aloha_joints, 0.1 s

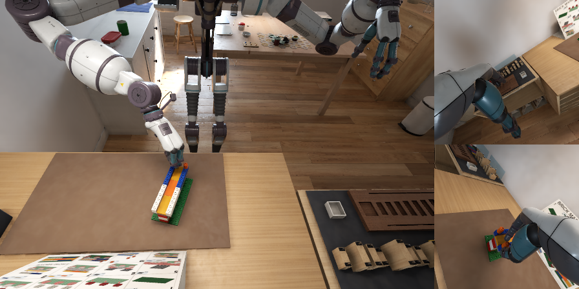R joints 94 54 -103 114 42 -43 45, 662 -146 122, 9 -3 -99, 82 56 6, 8, tips 21 38 153, 23 79 155, 9 54 88. L joints 9 60 45 127 71 -100 14, 455 544 412, 0 0 -100, -100 0 0, 119, tips 21 13 152, 30 -130 154, 6 -130 154. Torso joints 530. Base. Camera 1140 -51 748, -66 9 -74, 6 100 6
[0.150, 1.039, 0.781, 2.217, 1.237, -1.751, 0.240, 1.00, 0.021, 0.013, 0.152, 0.030, -0.130, 0.154, 0.006, -0.130, 0.154, 1.640, 0.946, -1.790, 1.990, 0.733, -0.743, 0.790, 0.07, 0.021, 0.038, 0.153, 0.023, 0.079, 0.155, 0.009, 0.054, 0.088, 0.530, 0.000, 0.000, 0.000]

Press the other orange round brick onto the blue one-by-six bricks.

[0.150, 1.039, 0.781, 2.217, 1.237, -1.751, 0.240, 1.00, 0.021, 0.013, 0.152, 0.030, -0.130, 0.154, 0.006, -0.130, 0.154, 1.642, 0.947, -1.789, 1.992, 0.736, -0.745, 0.789, 0.07, 0.021, 0.037, 0.153, 0.023, 0.079, 0.155, 0.009, 0.053, 0.090, 0.530, 0.000, 0.000, 0.000]
